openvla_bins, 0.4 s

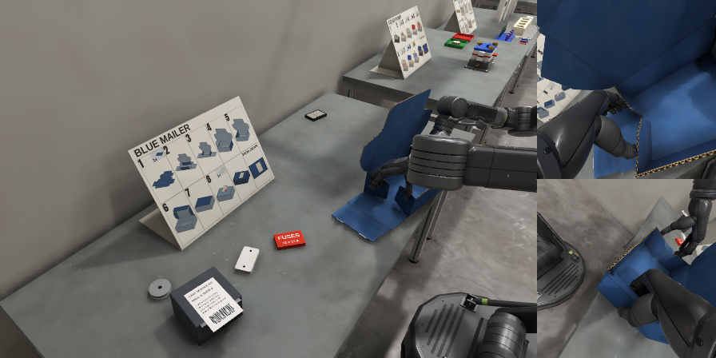R 559 -27 1279, 6 75 66, -59 56 -58, 3, tips 15 33 124, 19 53 122, 3 49 116, -11 45 114, -28 63 110. L 376 34 1132, 2 82 58, 72 39 -58, 77, tips 13 -2 125, 21 -93 126, 4 -95 125, -13 -96 122, -28 -96 107. Base. Camera 1550, 1 -80 -60

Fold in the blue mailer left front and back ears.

128 128 128 128 128 128 1 128 128 128 128 128 128 128 128 128 128 128 128 128 128 128 131 124 133 127 126 127 212 128 128 128 128 128 128 128 128 128 128 128 128 128 128 128 128 128 128
